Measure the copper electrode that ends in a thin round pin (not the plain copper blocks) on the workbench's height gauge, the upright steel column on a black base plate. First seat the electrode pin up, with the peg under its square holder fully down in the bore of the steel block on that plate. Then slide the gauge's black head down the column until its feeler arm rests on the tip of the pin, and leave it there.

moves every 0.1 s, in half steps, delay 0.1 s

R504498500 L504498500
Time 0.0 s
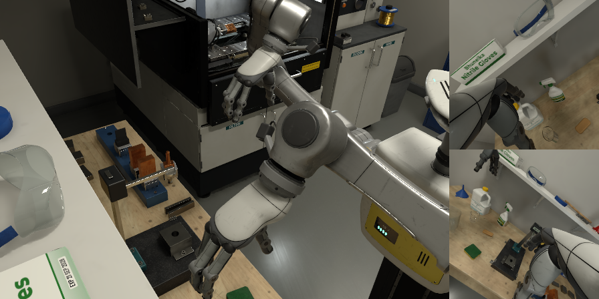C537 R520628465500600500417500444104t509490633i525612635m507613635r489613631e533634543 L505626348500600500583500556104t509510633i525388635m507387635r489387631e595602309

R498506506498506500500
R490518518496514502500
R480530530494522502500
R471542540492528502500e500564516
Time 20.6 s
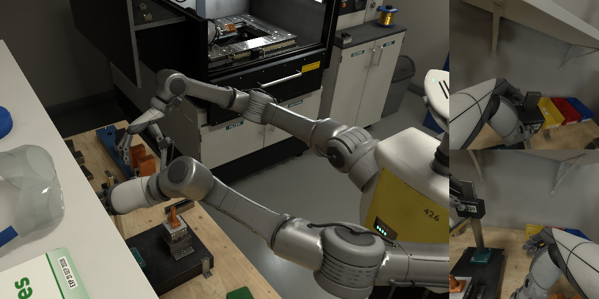C537 R444681483510591461403500476089t510498634i525603636m506604636r489605631e532674546 L437666427457564564583500556036t514475634i525423636m506423636r489422631e556638359

L506564502t502470490e494534508
L506558502t502470491e494538508
L506542502t502471491
L506528502t502470491
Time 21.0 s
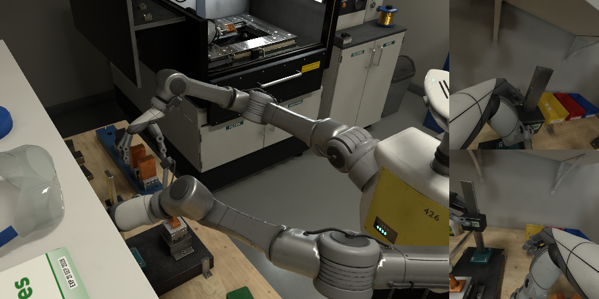C537 R444681483509591460403500476089t510498634i525603636m506604636r489605631e532674546 L437679427457564564583500556036t514475634i525423636m506423636r489423631e555642358

L506520502t502470490
L506516502t502470490
L506514502t502470491
L506510502t502470491
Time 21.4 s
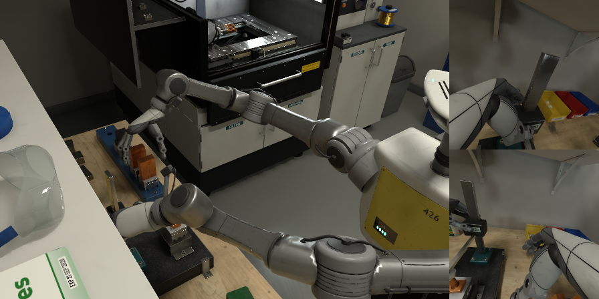C537 R444681483509591460403500476089t510498634i525603636m506604636r489605631e532674546 L437684427457564564583500556036t514475634i525423636m506423636r489422631e555646358

L506508502t502470491
Lt502471491
Lt502471491i498518495
Lt502471491
L506504502t501485496i499509498m500506498r500503499
L506500502t500499500i500500501m500501500r500500501
L506498502t500501500i500499500m500499500r500499500
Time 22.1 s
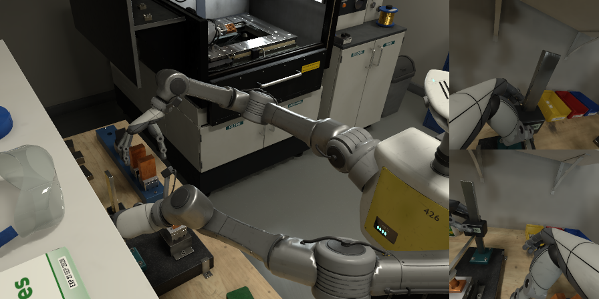C537 R444681483509591460403500476089t510498634i525603636m506604636r489605631e532674546 L437685426457564564583500556037t514475634i525423636m506422636r489422631e554646358

hold
L512490492t500501500i500500499m500499500r500499499
L522474478i500499500r500499500
L533456458t499505500i500496500m500496500r500496500e511462450
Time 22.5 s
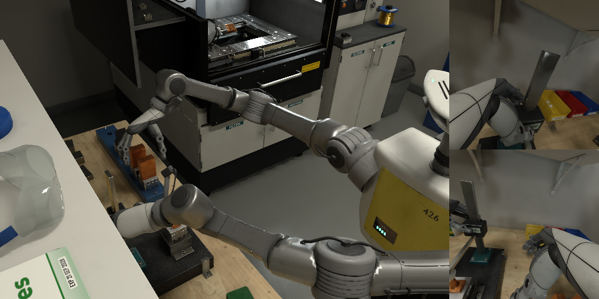C537 R444681483510591460403500476089t510498634i525603636m506604636r489605631e532674546 L438684426457564564583500556041t514477634i526420636m507420636r489420632e555646357

L543440439t499507500i499493500m500492499r500492500e521446432
L549430429t499509500i499491500m500489499r500490500e529440426
L549430429t498510500i500491500m500490500r500490500e533444430
L541440439t498510500i500491500m500491500r500490500e531452444
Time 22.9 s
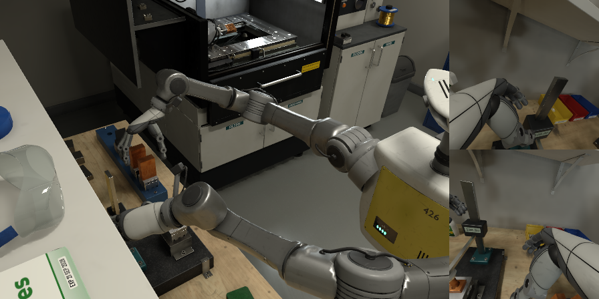C537 R444681483510591460403500476089t510498634i525603636m506604636r489605631e532674546 L446672415457564564583500556056t513484634i525413636m507412635r489412632e560635341

L531454456t498510500i500490500m500491500r500490500e525462462
L520470474t498510500i500490500m500490500r500490500
L510488490t499508500i500493500m500494500
hold
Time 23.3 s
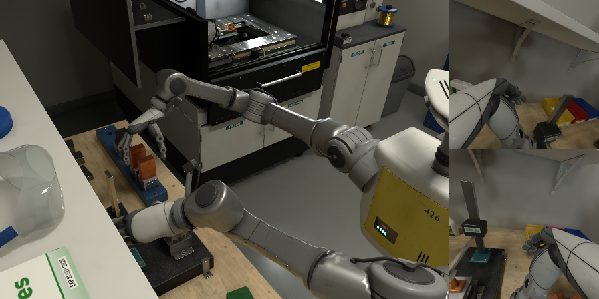C537 R444681483510591460403500476089t510498634i525603636m506604636r489605631e532674546 L452662405457564564583500556081t511497634i525400636m507399635r489399632e566627331

L504498500
hold
hold
hold
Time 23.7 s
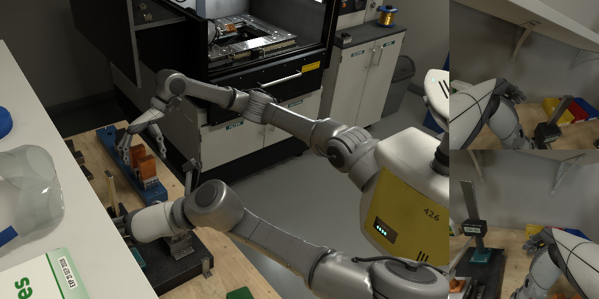C537 R444681483510591460403500476089t510498634i525603636m506604636r489605631e532674546 L452662405457564564583500556089t510502634i525397636m507397635r489396632e566626331

hold
hold
hold
hold
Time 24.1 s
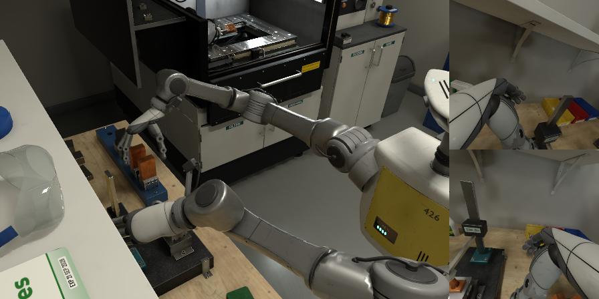C537 R444681483510591460403500476089t510498634i525603636m506604636r489605631e532674546 L452662405457564564583500556089t510502634i525397636m507397635r489396632e566626331

hold
hold
hold
hold
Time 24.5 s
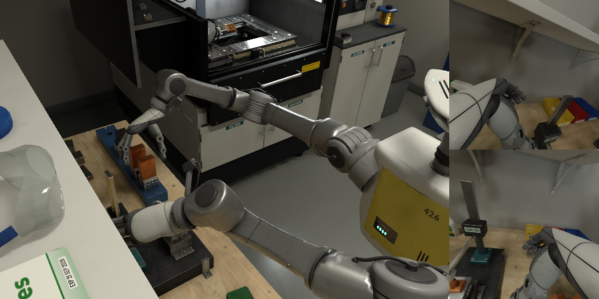C537 R444681483510591460403500476089t510498634i525603636m506604636r489605631e532674546 L452662405457564564583500556089t510502634i525397636m507397635r489396632e566626331

done
